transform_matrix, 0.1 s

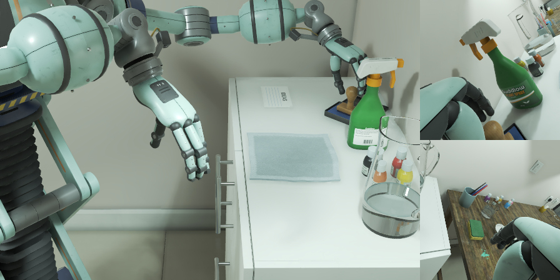R 499 89 217, 0 0 -100, 100 0 0, 96, tips 15 -12 123, 21 106 124, 4 106 125, -13 107 122. L 428 745 81, 33 -5 -94, -93 12 -34, 50, tips 15 -15 124, 21 -79 125, 4 -79 126, -12 -80 122. Camera 1137 -483 765, -60 61 -52, 71 70 0
right matrix: -0.001 1.000 0.000 0.499 1.000 0.001 -0.001 0.089 -0.001 0.000 -1.000 0.217; gripper: 0.096; thumb: 0.015 -0.012 0.123; index: 0.021 0.106 0.124; middle: 0.004 0.106 0.125; ring: -0.013 0.107 0.122
left matrix: -0.126 -0.935 0.332 0.428 -0.992 0.117 -0.048 0.745 0.006 -0.336 -0.942 0.081; gripper: 0.050; thumb: 0.015 -0.015 0.124; index: 0.021 -0.079 0.125; middle: 0.004 -0.079 0.126; ring: -0.012 -0.080 0.122

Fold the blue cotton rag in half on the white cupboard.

left matrix: -0.126 -0.935 0.332 0.427 -0.992 0.116 -0.048 0.745 0.006 -0.336 -0.942 0.103; thumb: 0.015 -0.014 0.124; index: 0.021 -0.080 0.126; ring: -0.012 -0.079 0.122
